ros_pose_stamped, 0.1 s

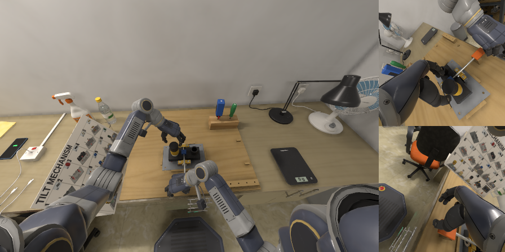R 284 31 65, 0 0 -100, 0 100 0, 50, tips 15 14 125, 24 79 125, 6 80 126, -10 40 66, -21 39 60. L 496 49 176, -1 1 -100, 22 98 1, 58, tips 15 -10 124, 24 -84 126, 6 -84 125, -10 -40 66, -21 -39 59. Base. Head -4 50. Camera 110 -5 759, 64 -5 -77, -7 -100 0
right_pose: {position: {x: 0.2838, y: 0.0312, z: 0.0645}, orientation: {x: -0.001, y: 1.000, z: -0.002, w: 0.001}}
right_gripper: {position: 0.0499}
right_thumb: {thumb_x: 0.0151, thumb_y: 0.0143, thumb_z: 0.1245}
right_index: {index_x: 0.0239, index_y: 0.0789, index_z: 0.1254}
right_middle: {middle_x: 0.0060, middle_y: 0.0796, middle_z: 0.1257}
right_ring: {ring_x: -0.0097, ring_y: 0.0402, ring_z: 0.0661}
right_little: {little_x: -0.0209, little_y: 0.0392, little_z: 0.0597}
left_pose: {position: {x: 0.4963, y: 0.0490, z: 0.1759}, orientation: {x: -0.109, y: -0.994, z: -0.006, w: 0.005}}
left_gripper: {position: 0.0585}
left_thumb: {thumb_x: 0.0147, thumb_y: -0.0102, thumb_z: 0.1240}
left_index: {index_x: 0.0240, index_y: -0.0839, index_z: 0.1257}
left_middle: {middle_x: 0.0062, middle_y: -0.0835, middle_z: 0.1252}
left_ring: {ring_x: -0.0099, ring_y: -0.0402, ring_z: 0.0661}
left_little: {little_x: -0.0214, little_y: -0.0394, little_z: 0.0593}
base: {forward: 0.0000, left: 0.0000, turn_left: 0.000}
head: {pan: -0.074, tilt: 0.871}

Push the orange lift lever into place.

right_pose: {position: {x: 0.2861, y: 0.0303, z: 0.0646}, orientation: {x: -0.001, y: 1.000, z: -0.002, w: 0.001}}
right_thumb: {thumb_x: 0.0152, thumb_y: 0.0138, thumb_z: 0.1246}
right_index: {index_x: 0.0239, index_y: 0.0791, index_z: 0.1255}
right_middle: {middle_x: 0.0060, middle_y: 0.0796, middle_z: 0.1256}
right_little: {little_x: -0.0216, little_y: 0.0396, little_z: 0.0594}
left_pose: {position: {x: 0.4963, y: 0.0490, z: 0.1759}, orientation: {x: -0.109, y: -0.994, z: -0.006, w: 0.004}}
left_gripper: {position: 0.0586}
left_thumb: {thumb_x: 0.0146, thumb_y: -0.0097, thumb_z: 0.1242}
left_index: {index_x: 0.0240, index_y: -0.0843, index_z: 0.1253}
left_middle: {middle_x: 0.0061, middle_y: -0.0839, middle_z: 0.1252}
left_ring: {ring_x: -0.0099, ring_y: -0.0404, ring_z: 0.0654}
left_little: {little_x: -0.0212, little_y: -0.0394, little_z: 0.0593}
